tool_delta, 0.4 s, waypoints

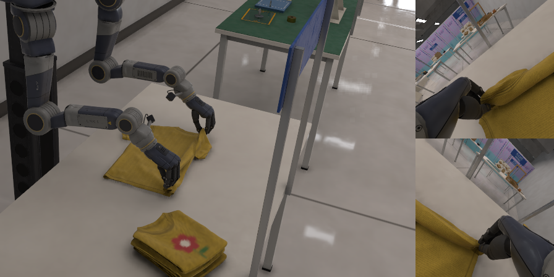R -14 1003 1442, 11 99 -4, 96 -12 -27, 0, tips 13 39 125, 21 50 125, 4 49 126, -12 47 122, -28 49 109. L 91 1018 1799, 12 99 -6, -93 13 36, 0, tips 16 -43 124, 22 -57 127, 3 -50 124, -13 -55 123, -29 -56 111. Base. Camera 1051, 5 50 86, 99 -11 0

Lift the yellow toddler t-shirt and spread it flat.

R500500500t506534483i498480491m501489494r500501500l500501500 L497498497500500500549t499529499i500478499m501471501r501475499l502476498 B500500500
